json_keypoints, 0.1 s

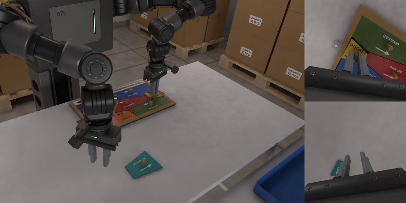R 596 -242 98, 0 0 -100, -88 -47 0, 28. L 366 218 31, 0 0 -100, 13 -99 0, 11. Base. Camera 1060 -563 691, -55 61 -57, 71 70 8
{"right": {"points": [595.9, -242.2, 218.1, 617.2, -230.8, 98.1, 574.6, -253.4, 98.0]}, "left": {"points": [366.6, 217.9, 151.0, 368.1, 202.8, 30.9, 364.0, 233.9, 31.1]}, "base": [0.0, 0.0, 0.000]}

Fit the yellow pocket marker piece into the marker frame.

{"right": {"points": [595.7, -242.0, 218.7, 617.1, -230.5, 98.7, 574.5, -253.2, 98.7]}, "left": {"points": [362.2, 216.7, 156.4, 369.6, 207.1, 36.6, 366.7, 227.3, 36.6]}, "base": [-0.1, 0.0, 0.000]}
